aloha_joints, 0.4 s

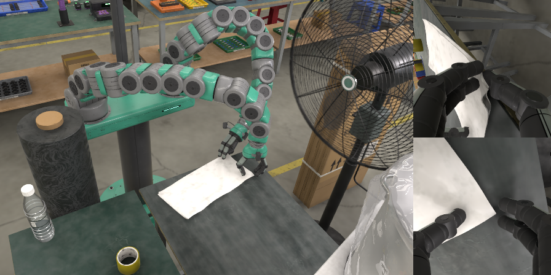R joints -12 24 -16 5 9 29 -26, 666 213 20, -1 -2 -100, 39 92 -2, 36, tips 0 -27 145, 12 26 147, -12 26 146. L joints 18 14 29 30 5 12 -130, 522 187 8, 24 -78 -57, -16 55 -82, 0, tips 0 7 146, 12 -6 147, -12 -10 148. Camera 1355 -520 989, -62 46 -63, 55 83 6
[0.308, 0.245, 0.513, 0.528, 0.089, 0.216, -2.268, 0.00, 0.000, 0.007, 0.146, 0.012, -0.006, 0.147, -0.012, -0.010, 0.148, -0.202, 0.421, -0.277, 0.082, 0.155, 0.509, -0.446, 0.29, 0.000, -0.027, 0.145, 0.012, 0.026, 0.147, -0.012, 0.026, 0.146]

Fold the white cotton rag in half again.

[0.307, 0.245, 0.512, 0.527, 0.089, 0.215, -2.267, 0.00, 0.000, -0.010, 0.137, 0.012, 0.007, 0.141, -0.012, 0.007, 0.141, -0.201, 0.422, -0.278, 0.084, 0.153, 0.503, -0.446, 0.28, 0.000, -0.027, 0.146, 0.012, 0.025, 0.147, -0.012, 0.026, 0.146]
